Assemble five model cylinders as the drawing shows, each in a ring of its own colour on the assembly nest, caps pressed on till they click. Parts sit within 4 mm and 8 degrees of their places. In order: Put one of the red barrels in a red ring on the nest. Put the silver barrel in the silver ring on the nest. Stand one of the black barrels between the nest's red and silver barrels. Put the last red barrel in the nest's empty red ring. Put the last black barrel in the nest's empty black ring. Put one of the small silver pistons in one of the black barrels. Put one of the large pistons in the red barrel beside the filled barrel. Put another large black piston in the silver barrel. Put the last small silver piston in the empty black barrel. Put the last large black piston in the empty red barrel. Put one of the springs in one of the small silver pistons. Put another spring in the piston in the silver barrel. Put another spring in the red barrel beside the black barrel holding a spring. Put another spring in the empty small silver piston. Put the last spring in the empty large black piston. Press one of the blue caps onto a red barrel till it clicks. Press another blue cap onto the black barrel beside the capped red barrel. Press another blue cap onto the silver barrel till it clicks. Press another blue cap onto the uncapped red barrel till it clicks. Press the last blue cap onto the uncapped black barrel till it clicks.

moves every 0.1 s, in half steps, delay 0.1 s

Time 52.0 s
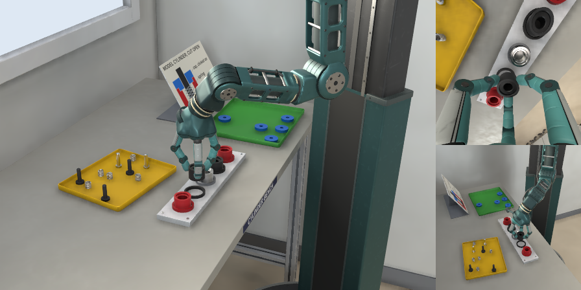C526 R486671556500600500592500460035t500474652i522512652m478513652e562619576

Rt500510496i487491494m512492494
Rt500508497i490493495m510494496
Ri490493496
R500502500i490493496
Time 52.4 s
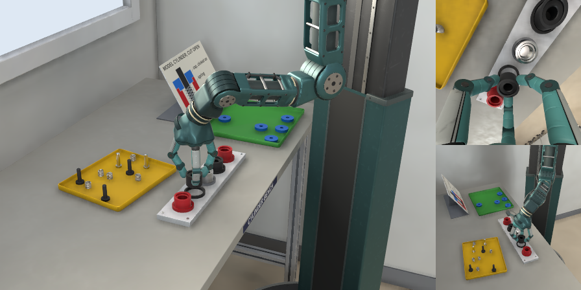C526 R485673554500600500592500461035t500474652i522512652m478513652e561619576

R500516500i489492495
R501530501i489492495
R501532501i489492495
R503526500i489492495
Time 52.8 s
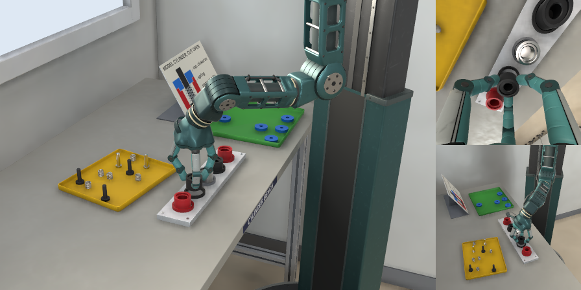C526 R485677554500600500592500461035t500474652i522513652m478513652e561619576

R500514500500498500500i489492495
Ri489492495
R500500500i489492495
Ri489492495
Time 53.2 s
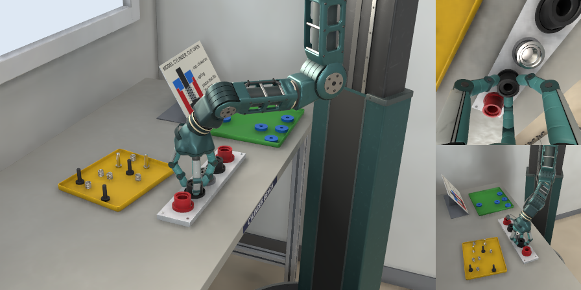C526 R486680554500600500593500462035t500474652i522513652m478513652e561619576

Rt500506498i492494497m507495497
Rt500502499i497498499m503498499
R500498500t500499500i501500500m499500500
Rt500499500i501501500m499501500
Rt500498500i502501500m498501500
Rt500498500i502501500m498501500
Rt500495500i505503500m496502500
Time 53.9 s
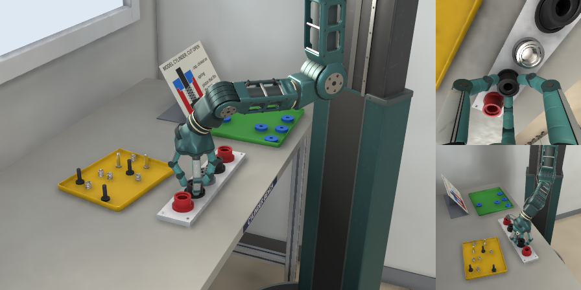C526 R486680554500600500593500462039t500472652i524514653m476514652e561619576

Rt500496500m496502500
hold
R500496500m498501500
R500476500
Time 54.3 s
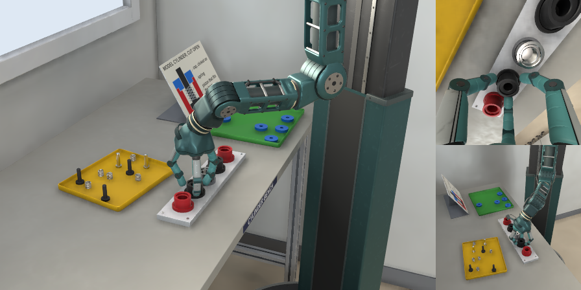C526 R486680554500600500593500462048t500467652i528516653m472516652e561619576

R500458500
R500466500
R500486500
R500498500
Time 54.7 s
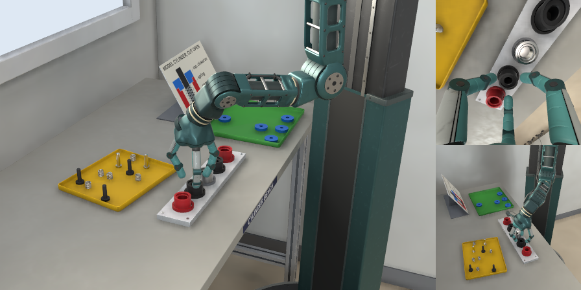C526 R486674554500600500593500462050t500467652i529517653m472516652e562619576

hold
R499498501t500502500i497498499m502499500
R490488510t500507500i492495499m507496500
R479476521500502500500t500511500i489494500m510494500
R461468540500504500500t500511500i490494500m510494500
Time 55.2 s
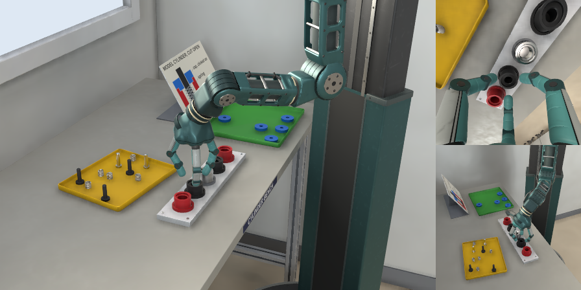C526 R485672555500600500593500462045t500469652i526515652m473515652e561619576

R445468555t500502499i497498499m503498499
R432470571500504500500t500506498i492495496m509495496
R425474578500504500500t500500501i499500500m501500500
R421478582500504500500t500505499i494497498m506497498
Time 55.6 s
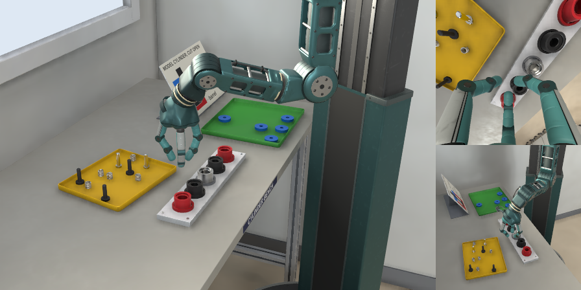C526 R475666566500600500592500460026t500478651i517510651m482510651e554620573

R421482582501504501500t500507497i491495496m509495496
R428490575501504501500t500499500i502501501m498501501
R438498565501504501500t500502500i498499500m502499500
R454508550t500496503i506504504m494503504
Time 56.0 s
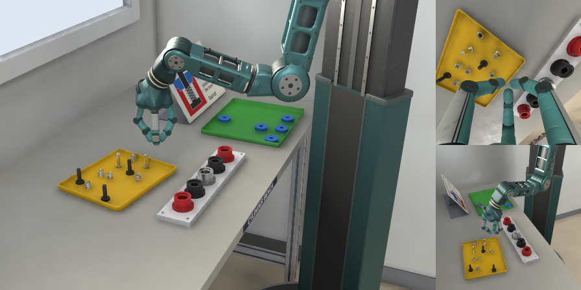C526 R459663583500600499590499457010t500484650i510506649m489506649e539618573

R470512533501502501500t500500501i499500500m501500500
R487510516t500498501i504502502m497502502
hold
hold
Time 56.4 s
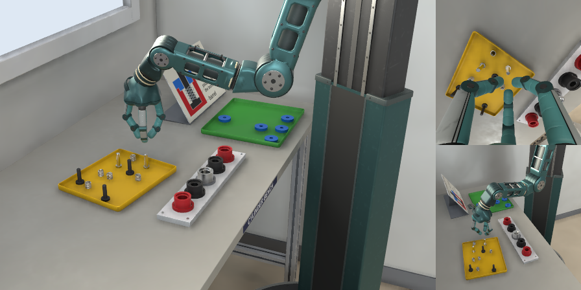C526 R452664591500600500590500456018t500481652i514508651m486508651e532617575

hold
hold
R499502499
R500510500e497510500
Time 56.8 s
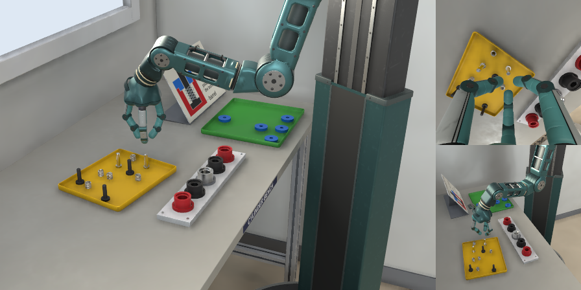C526 R452664591500600500590500456022t500481652i517510652m484509652e533617575

R500524500e497526500
R500536500e497538500
R500534500e497536500
R500522500e499524501
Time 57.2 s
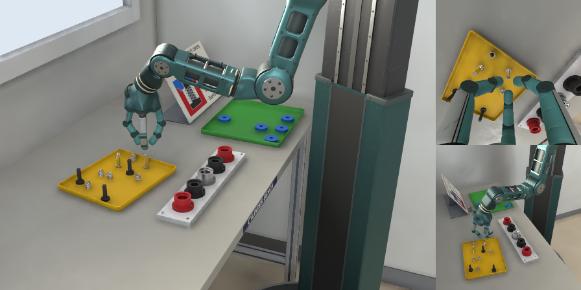C526 R452670591500600500590500456022t500481652i517510652m484509652e533622575

hold
hold
R500500500
hold
hold
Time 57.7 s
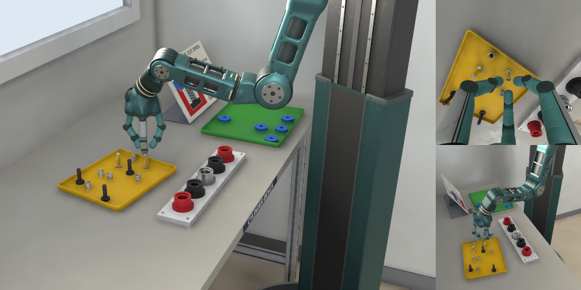C526 R452672591500600500590500456022t500481652i517510652m484509652e532625575

R500516500
R501530501
R503534500
R500526500
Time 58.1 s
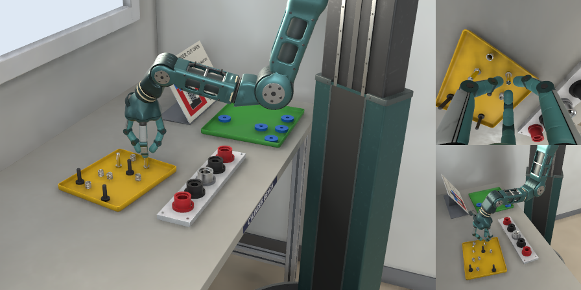C526 R452676591500600500590500456022t500481652i517510652m484509652e533625575

R500516500
hold
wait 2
Rt500504500i496498500m504498500
R500502500
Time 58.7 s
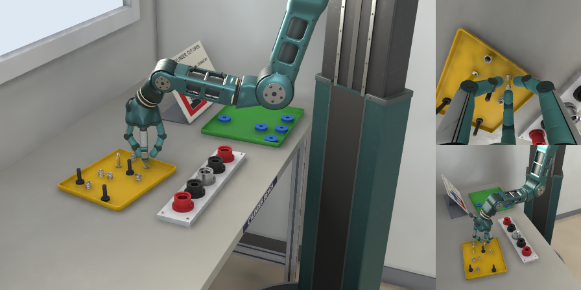C526 R452679591500600500590500456022t500481652i517510652m484509652e533625575

Rt500504500i496497500m504497500
Rt500504500i495497500m505497500
Rt500504500
Rt500504500i495497500m505497500
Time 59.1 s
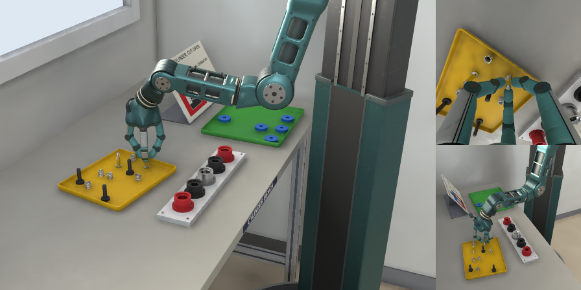C526 R452679591500600500590500456012t500485652i512507653m488507653e533625575

Rt500504501i495497500m505497500
Rt500502499i496498498m504498498
Rt500505497i493496495m508496495
Rt500508495i489493492m511493492
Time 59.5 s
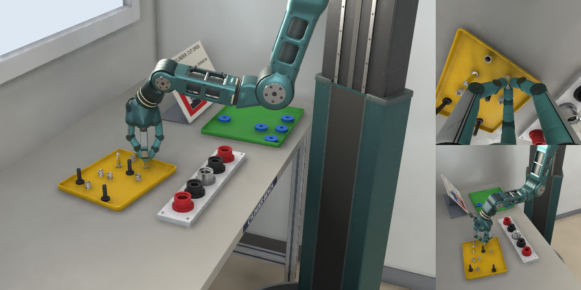C526 R452679591500600500590500456007t500488653i510506654m490506654e533625575

R500496500t500508495
R500480500
R503462497
R513456484
